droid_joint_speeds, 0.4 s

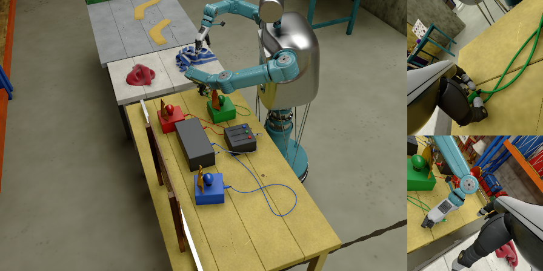R joints 80 64 -59 124 83 -71 14, 451 -203 1033, 0 0 -100, 71 70 0, 71, tips 15 -12 123, 16 105 124, 6 44 74. L joints 77 -7 -93 46 111 -72 -97, 448 -89 797, 8 -3 -100, 77 64 4, 9, tips 18 -29 106, 18 -64 108, 7 -43 74. Torso joints 283. Base. Camera 482 1611 2159, 0 -70 -71, -100 5 -6

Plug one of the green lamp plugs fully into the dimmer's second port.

[0.00, 0.00, 0.00, 0.00, 0.00, 0.00, 0.00, 0.26, 0.000, 0.000, 0.000, 0.000, 0.000, 0.000, 0.000, 0.000, 0.000, -0.06, -0.02, 0.10, -0.09, 0.10, -0.08, -0.11, 0.87, 0.000, 0.000, 0.000, -0.002, 0.001, 0.001, 0.000, 0.000, 0.000, 0.000, 0.000, 0.000, 0.000]
